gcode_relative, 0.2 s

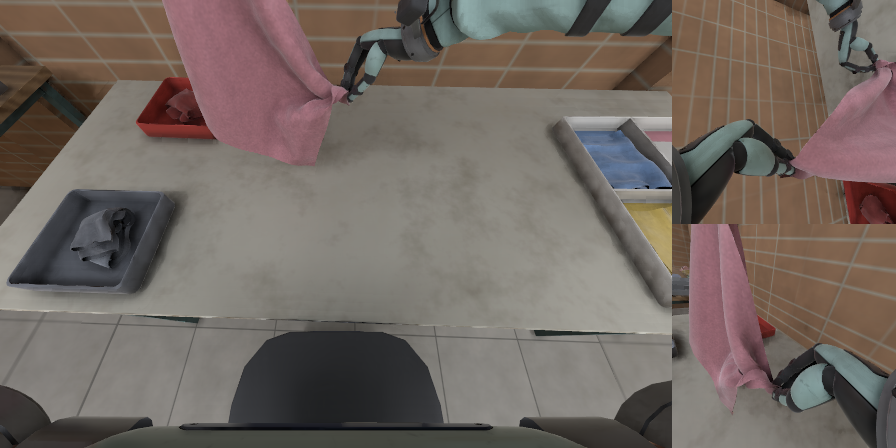R 560 -22 215, -22 49 -84, 92 40 0, 0, tips 10 35 103, 17 46 105, 4 46 105. L 575 169 461, 38 41 -83, -74 68 0, 0, tips 9 -38 105, 18 -41 105, 1 -41 106. Base. Head 0 49. Camera 192 0 450, 46 0 -89, 0 -100 0

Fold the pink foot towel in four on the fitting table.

T1 G91 G1 X0.1 Y4.0 Z-1.0 A1.8 B1.1 C-1.4 S15.5
T1 M100 (thumb) 1.6 -3.7 -0.3
T1 M100 (index) 0.7 3.1 -0.6
T1 M100 (middle) -0.1 0.9 -0.6
T2 G91 G1 X1.1 Y-5.1 Z3.9 A2.3 B-2.2 C-2.3 S0.0
